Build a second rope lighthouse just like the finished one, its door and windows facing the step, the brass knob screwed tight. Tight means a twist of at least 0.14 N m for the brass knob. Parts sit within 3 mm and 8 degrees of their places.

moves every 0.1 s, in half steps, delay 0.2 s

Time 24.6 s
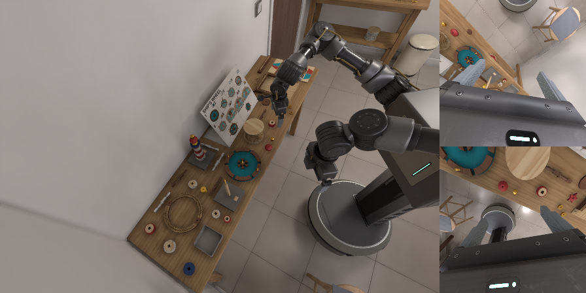C557 R544720429500600500487500599110e587644471 L558675328500600500513500401110e626599299

hold
R507492503500498500500
R520478511500494500500e521474509
R536462519501490498500e539454516
R548450526500488497500e552444519
R561440529500486497500e565436522
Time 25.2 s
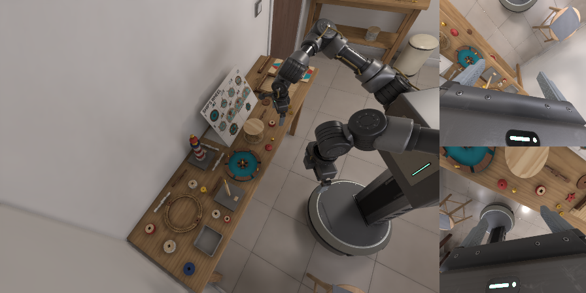C557 R547717431500600500485500599110e589642472 L558675328500600500513500401110e626599299

R570432531500484497500e579428520
R577430529500484497500e586430518
R581432527501488496500e582448523
R582442520503492497500e571470527
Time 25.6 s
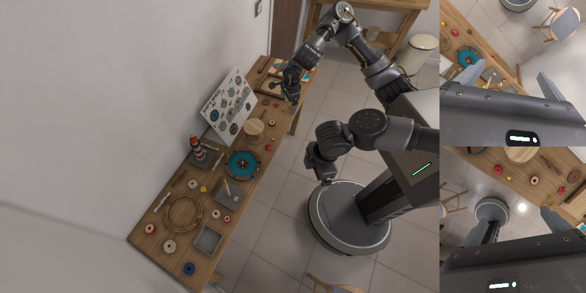C557 R557706436501600500476500597110e602629477 L558675328500600500513500401110e625599299

R578456512501498498500e560486528
R570474500500504500500e547494525 L500500500
R561490488500510500500
R555506477500516500500
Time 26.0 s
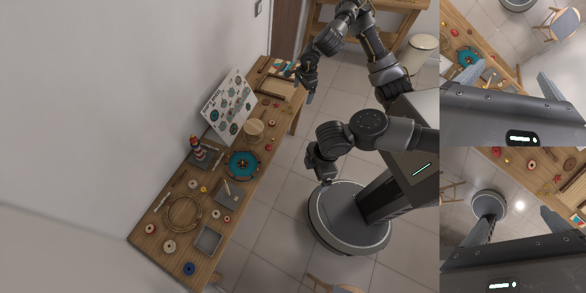C557 R576694441502600500470500595110e617622483 L558675328500600500513500401110e626599299

R546516468499520502500
R535520469499520502500
R525520476499516502500
R515514484500510500500e492510504
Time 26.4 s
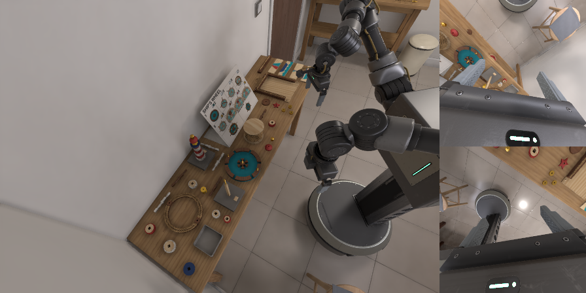C557 R586695436500600500481500598110e622622487 L558675328500600500513500401110e626599299

hold
hold
hold
hold
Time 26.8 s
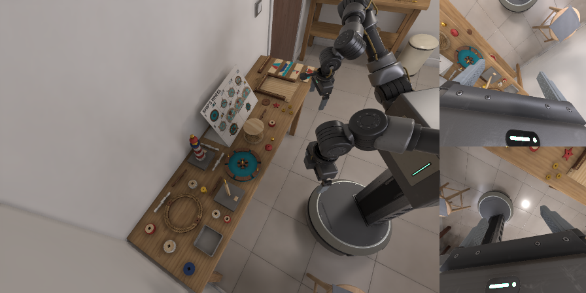C557 R589698434500600500487500599110e621624487 L558675328500600500513500401110e626599299

hold
R500490500e502492501 L500492500e500490500
R500476500e502476501 L500476500e500476500
R500462500e502462501 L500460500e500462500
R501450498e503456500 L501450498e502456501
R501446498e503454500 L501446498e503454503
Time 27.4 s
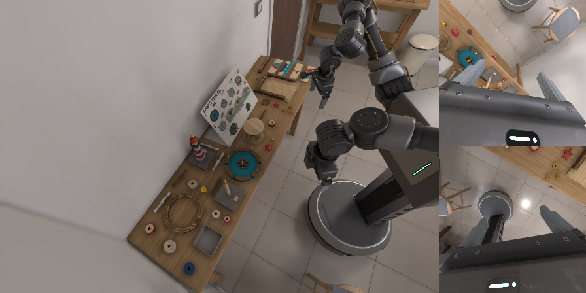C557 R589696434500600500487500599110e622621487 L558674328500600500513500401110e626597299

R501450498e503454500 L501452498e502456501
R500458500e502458501 L500458500e500456500
R500460500e502460501 L500460500e498458499
R500460500e500460503 L500460500e498458499
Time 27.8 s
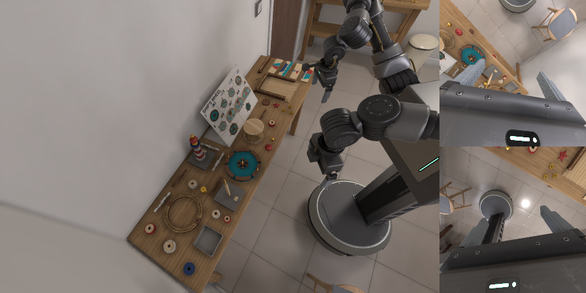C557 R589685433500600500487500599110e622612487 L559662328500600500513500401110e626588300

R500456500e502458501 L500458500e500456500
R500456500e502456501 L500456500e500456500
R500458500e500456500 L500456500e500456500
R500460500e499458502 L500460500e498458499
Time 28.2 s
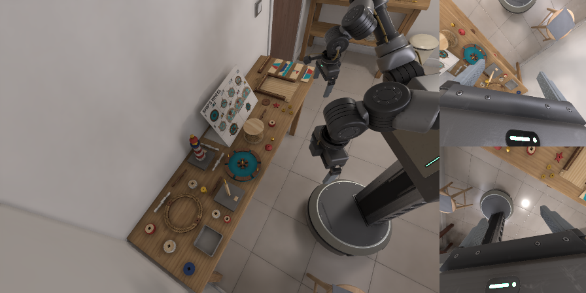C557 R589677433500600500487500599110e622603487 L558655328500600500512500401110e626579299

R500470500e496464502 L501470498e495460496
R500482500e497476503 L500484500e495474496
hold
L500500500
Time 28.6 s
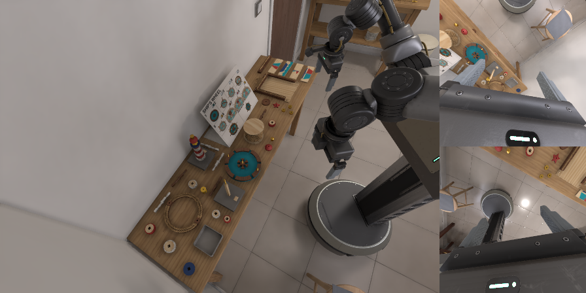C557 R589669434500600500487500599110e622595487 L558646328500600500513500401110e626571299

hold
hold
hold
hold
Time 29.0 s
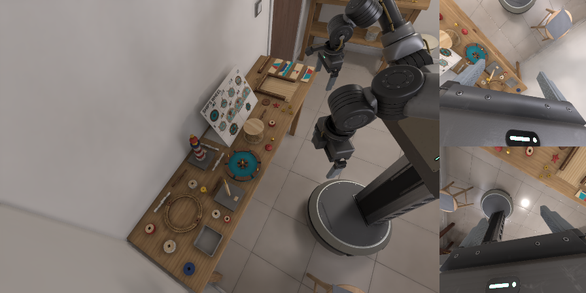C557 R589668434500600500487500599110e621594487 L558645328500600500513500401110e625569299

L498502499502496501500
L494506495504490501500
L489514491510482500500
R500500497 L482522488514472501500
L477530481517462501500
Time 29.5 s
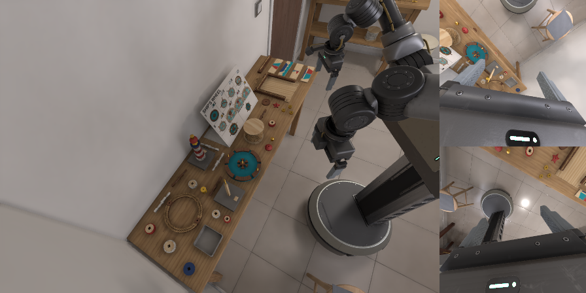C557 R589668434500600500487500599110e621594487 L558646328500600501516501401110e625570298

L473536476520454501500
L470542468524444499500e460538406
L466546459525436497500e457552391
L465550448528428494500e460562385
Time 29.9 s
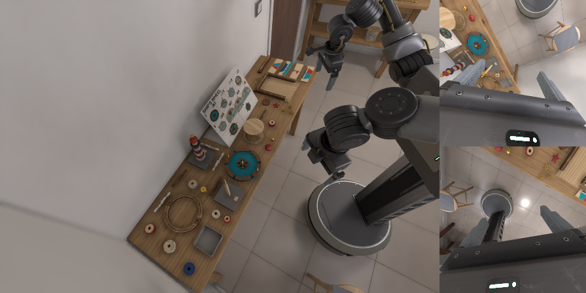C557 R589668433500600500487500599110e621594487 L554651324497599512540512409110e619573286

L464556437529418493500e468572378
L467562424529412490500e476582375
L471568409527408489500e487594371
L475572395526404487500e500600373
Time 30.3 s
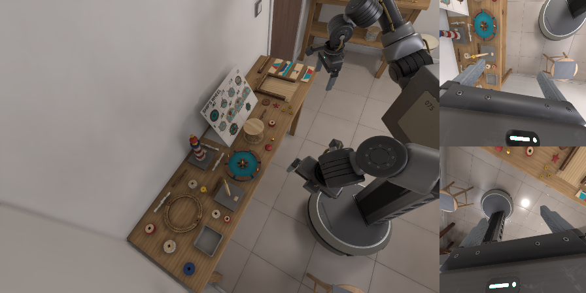C557 R589668433500600500487500599110e621594487 L546662314490595528579525444110e612585262

L481576381525400485500e514606378
L492580367524396483500e529610382
L504580359520398485500e544606392
L516580351517400485500e557600402
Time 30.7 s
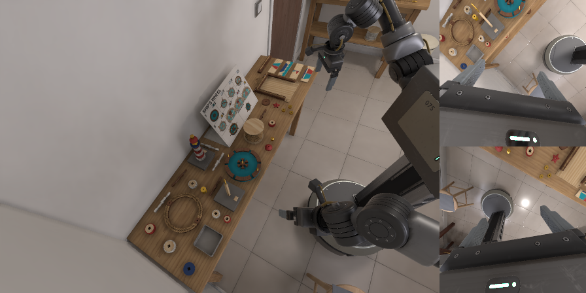C557 R589668433500600500487500599110e621594487 L541675296478591534597522503110e612606236

L528578345516402487500e566596412
L541570348512408489500e576584423
L551566351508412491500e579572435
L558558362505420494500e574560450
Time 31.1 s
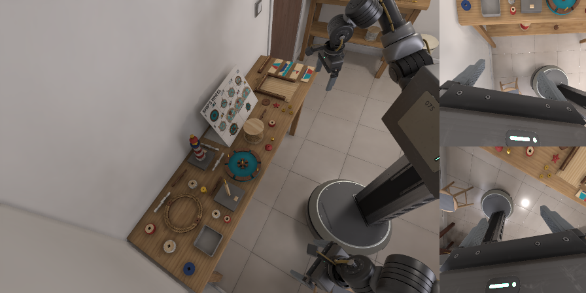C557 R589668433500600500487500599110e621594487 L543691267465590527571507570110e623627215

L560548376501430496500e572550458
L560538389500438497500e564538469
L553528409500450497500e556532476
L544520430498462499500
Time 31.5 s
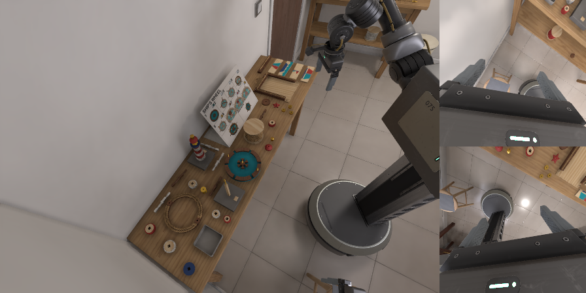C557 R589668433500600500487500599110e621594487 L556706234459591506512499599110e639640204

L532514451498474499500
L519506474497486500500
L506502492498494499500
hold
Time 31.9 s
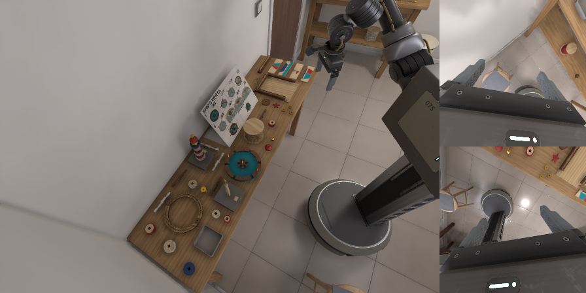C557 R589668433500600500487500599110e621594487 L565710218460591494483499599110e649645200

L499500502500500500500
hold
hold
B500500496
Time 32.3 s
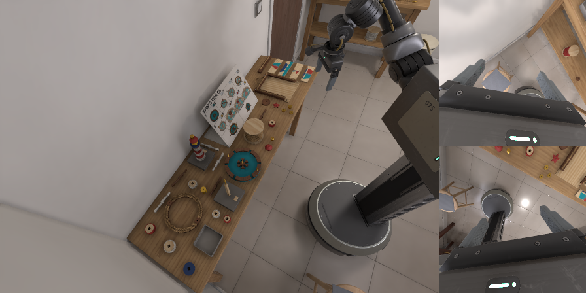C557 R589668433500600500487500599110e621594487 L566711217460591492480500598110e649645200

B500500484
B500500468
R501500506 L496498505 B500500454
B500500443
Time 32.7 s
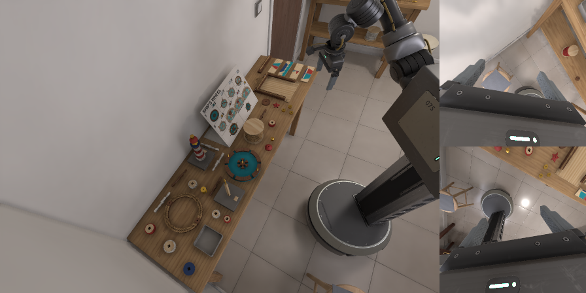C557 R591668435500600500489500599110e624594488 L564711219460591493482500598110e647645200

L498498506 B500500435
B500500429
R503500500 B500500428
B500500432
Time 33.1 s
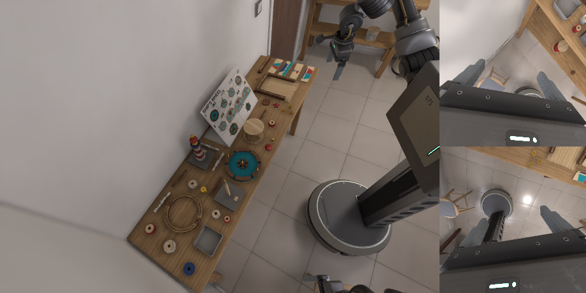C557 R604668450500600500505500600110e646594496 L542711241459591499498500600110e621645209

B500500437
B500500447
B500500461
L501500496 B500500475
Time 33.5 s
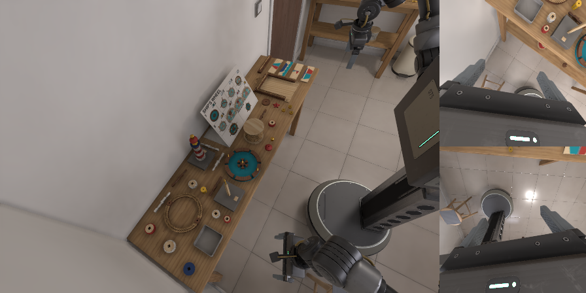C557 R623668463500600500524500597110e675594501 L523711269460591507517500599110e592645225

R497498497
R495498496500500500500 L501500493 B505500500
L501500496 B513500504
B522500504
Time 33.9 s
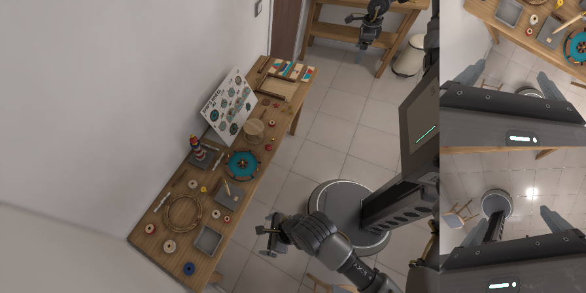C557 R634668469500600500534500594110e687594502 L515711286461591511527500596110e581645233

B530500505
B538500507
B545500509
B550501510
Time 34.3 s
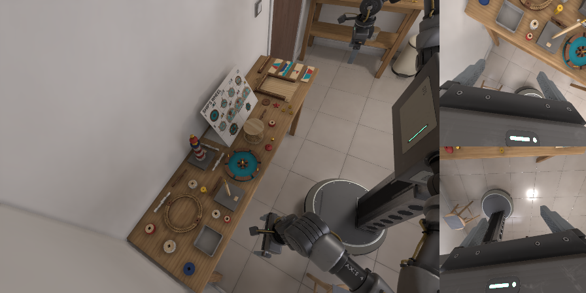C557 R625667470500600500533500595110e677594504 L508710286460591511526500597110e575645234

B557501511
B562501510
L496502502 B566501510
B567501511
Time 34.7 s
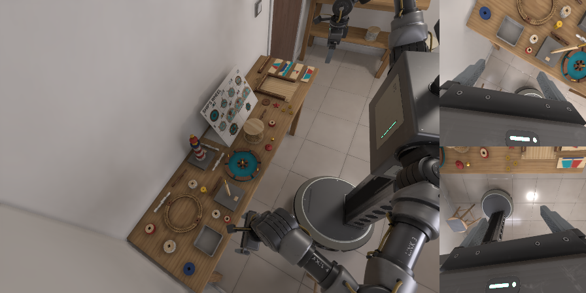C557 R605668475500600500530500595110e652594511 L493710288460591509523500597110e559645238

B570501512
B571501512
B571501512
B568501511
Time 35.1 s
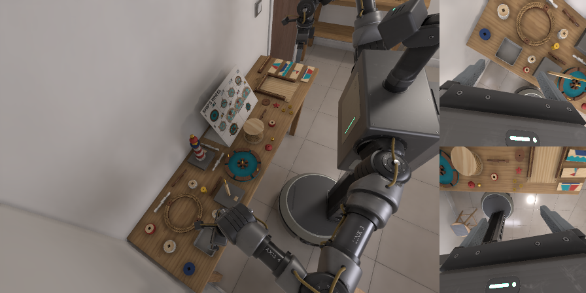C557 R569668482500600500526500596110e620594519 L464711291460591508520500598110e535645243

B566501512
B564501511
B559500509
B553500508
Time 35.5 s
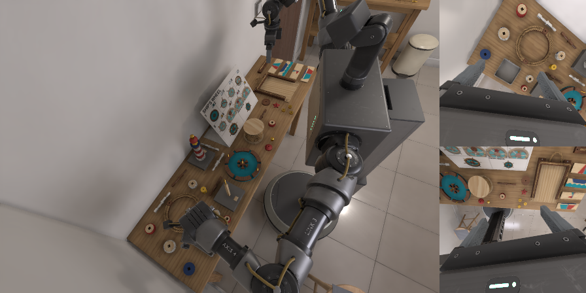C557 R536668487500600500523500597110e585594526 L439711292460591506516500599110e511645247

B547500509
B540500509
B532500506
B525500505
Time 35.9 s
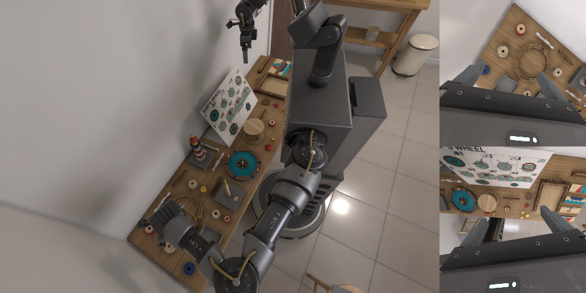C557 R510668491500600500520500598110e558594531 L418711293460591505513500599110e492645250

B516500503
hold
hold
hold
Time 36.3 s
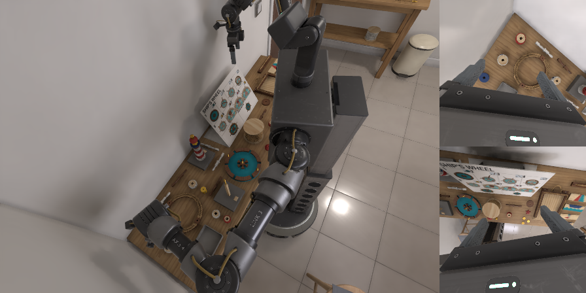C557 R498668492500600500519500598110e545594533 L409711293460591505512500599110e483645251

hold
hold
hold
L491516505500500500489
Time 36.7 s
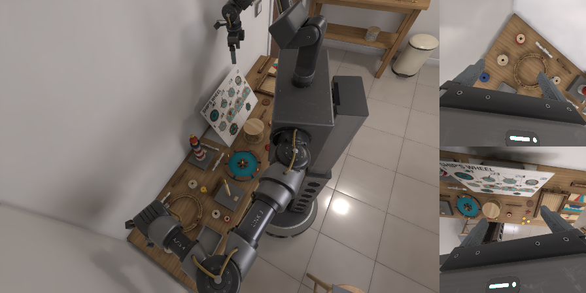C557 R498667492500600500519500598110e545594533 L409710293459591505512500599110e482645251

L484532507499500502476
L478556508500502500500
L472572506499502494468
L474592500499502489500
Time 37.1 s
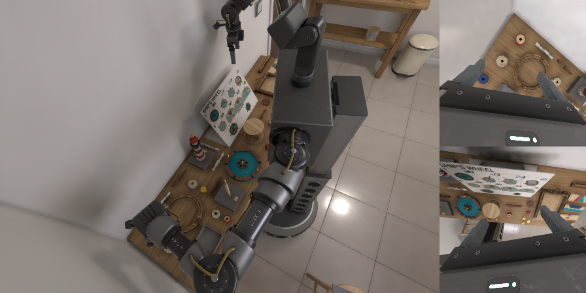C557 R498668492500600500519500598110e545594533 L408713294459591505512500599110e481646252

L479604491497500482493
L488610483496500476500
L494606479496500473500
L500606474497500472500e447538555
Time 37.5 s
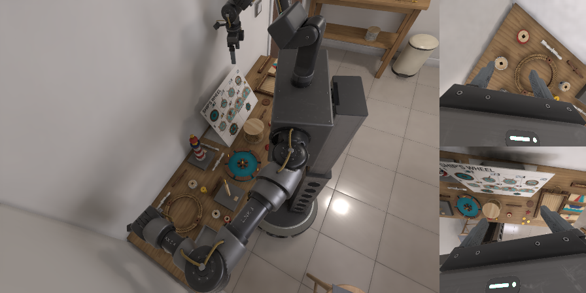C557 R498668492500600500519500598110e545594533 L402729294465593505513500599073e474653257

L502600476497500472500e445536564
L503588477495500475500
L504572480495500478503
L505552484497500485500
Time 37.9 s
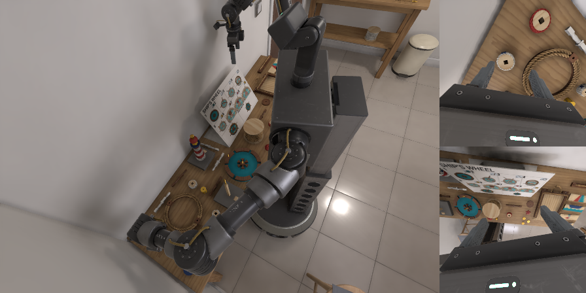C557 R498668492500600500519500598110e545594533 L401754289487599502513499599073e463660269

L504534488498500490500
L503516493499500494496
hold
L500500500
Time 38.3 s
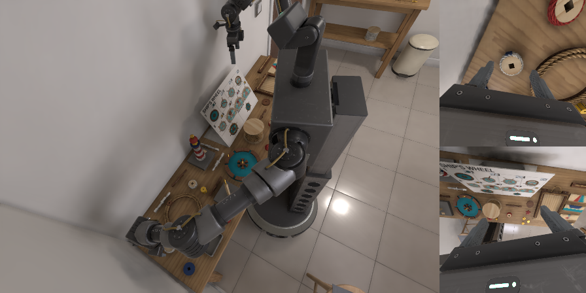C557 R498668492500600500519500598110e545594533 L402765286498600500513500599076e457667279

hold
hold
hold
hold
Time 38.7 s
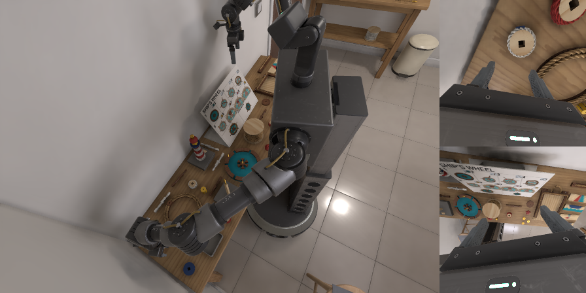C557 R498668492500600500519500598110e545594533 L402766285500600501513499599072e456668281

L497492510499494504500
L492486522499486507500
L488482531500478510500
L486480533500474513500
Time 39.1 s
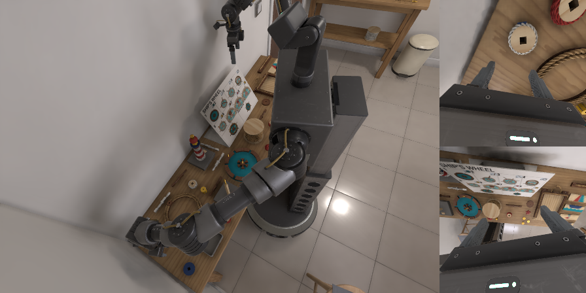C557 R498668492500600500519500598110e545594533 L402766286499600500512500599072e456667280

L485480531500470516500
L485484524499466514500
L486490517499464514500
L487494510499464514500
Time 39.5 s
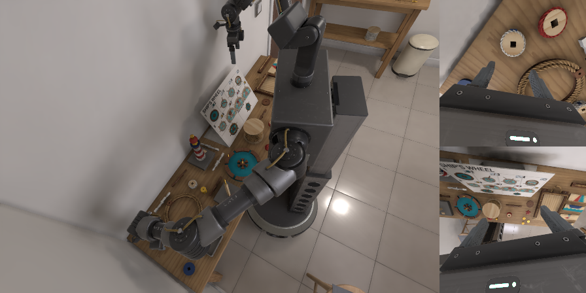C557 R498668492500600500519500598110e545594533 L399762292490600499494501600072e458666277

L486496504497464513500
L486498501496464512500
L487502500496464512500
L488504496494464511500
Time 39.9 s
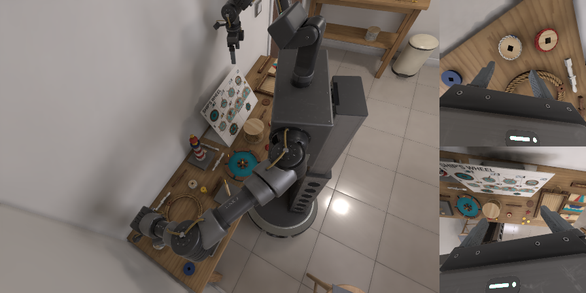C557 R498668492500600500519500598110e545594533 L396760295482598494468500595072e459667276

L487504494494464511500
L487504494493462512500
L489506491491462511500
L489508488491464508500
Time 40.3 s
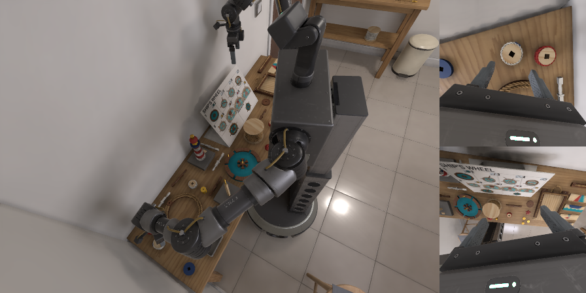C557 R498668492500600500519500598110e545594533 L394761294477596484445500583072e458669278

L489508488491464508500
L490508487491464508500
L490508487491464508500
L490508487489464507500
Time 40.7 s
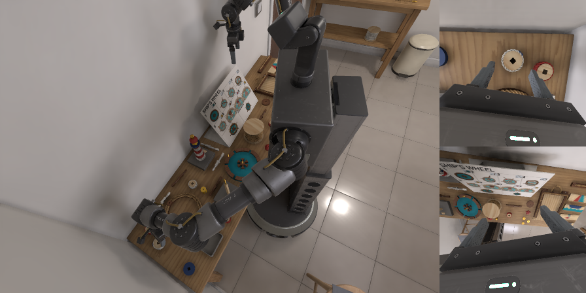C557 R498668492500600500519500598110e545594533 L391762292476593474427500568072e455672283

L492508488491468505500
L493508489492474504500
L495506491493482502500
L497502495496488502500
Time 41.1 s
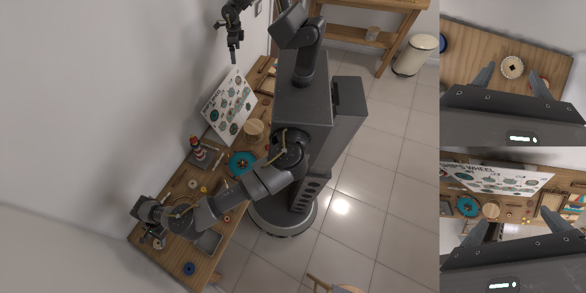C557 R498668492500600500519500598110e545594533 L389764289480590462412500547072e452675292

hold
L501500498500498500500
hold
L500500500
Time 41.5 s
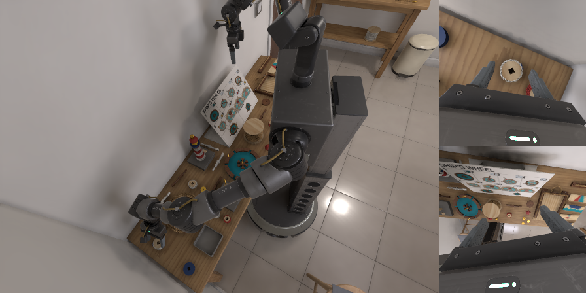C557 R498668492500600500519500598110e545594533 L388765288483588456407500536072e450676297

hold
L498506499
L498520499
L500534497
L500540497
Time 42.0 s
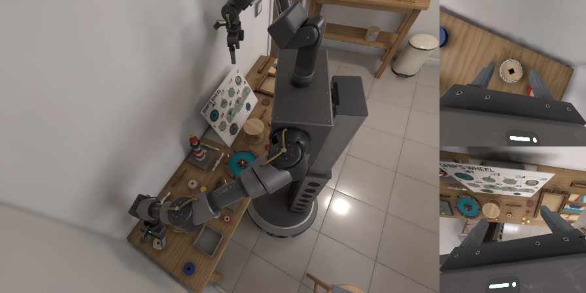C557 R498668492500600500519500598110e545594533 L388766288484588456407500536072e450677298

L500538497
L500528500499500502500
L502518501
hold
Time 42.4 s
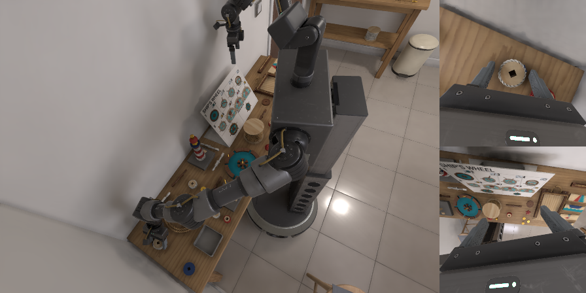C557 R498668492500600500519500598110e545594533 L388774287484588456407500536072e450681301

L500502500
hold
L500500500500500500474
hold
hold
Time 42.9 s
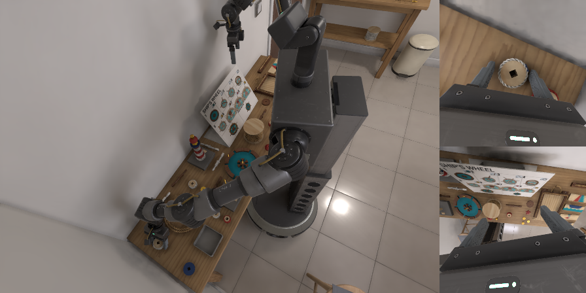C557 R498668492500600500519500598110e545594533 L388775287483588456407500535072e450683303

hold
hold
hold
L500498500500506500500
L497494500500520500500
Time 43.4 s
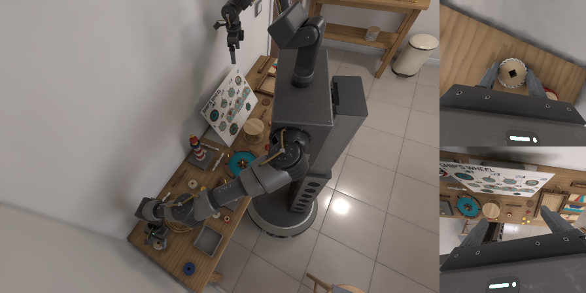C557 R498668492500600500519500598110e545594533 L388775287483588456407500535056e450683303

L497494500500530500500
L498496499500532500500
L498500499500534500500
L497500500500534500500
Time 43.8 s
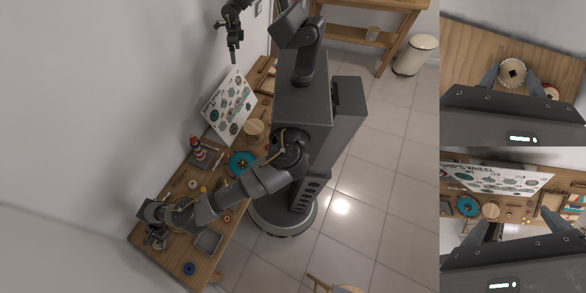C557 R498668492500600500519500598110e545594533 L388774287477588459413500549056e452681297

L499500502500536500500
L500498503503536500500e514478457
L502500501503536500500
L500500500500536500500
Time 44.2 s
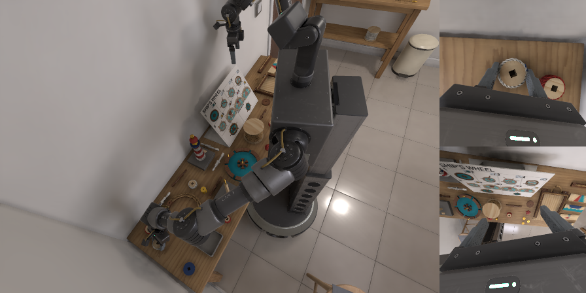C557 R498668492500600500519500598110e545594533 L387774287468588465428501569056e455679288

L500500500500534500500
L500498500500532500500
L499500502500530500500
L500506503500532500500
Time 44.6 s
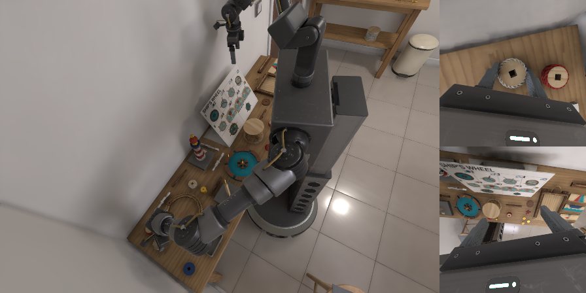C557 R498668492500600500519500598110e545594533 L387774288461588475447501585056e458676281

L500506503502526501516
L503504500502514501500
L500500500
hold
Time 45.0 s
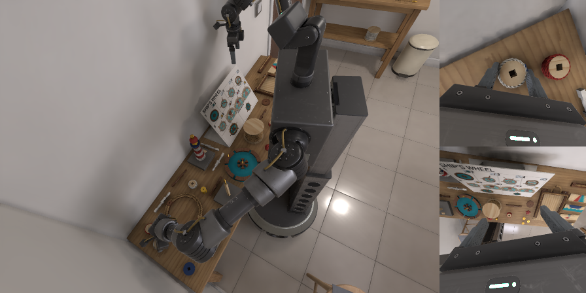C557 R498668492500600500519500598110e545594533 L387775288456588482463501593056e461675276

hold
L500500500
L500500500499494502500
L498498499497486507500
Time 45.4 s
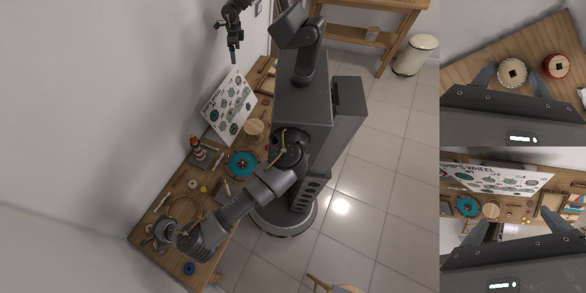C557 R498668492500600500519500598110e545594533 L387775288456588483465500594072e461675276

L498494499496478512500
L501494498493472515500
L501496498490470515500
L500496500490468515500
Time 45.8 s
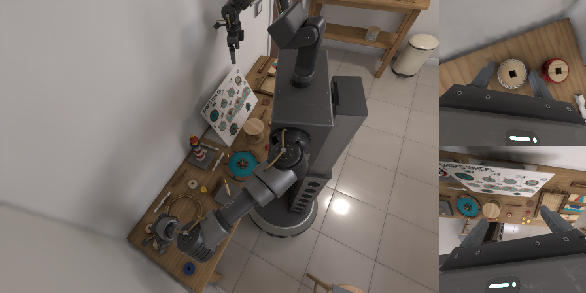C557 R498668492500600500519500598110e545594533 L387775288453585476454500589072e461675277

L498496499490468515500
L500498500489468514500
L500500497487470513500
L500500497487470513500
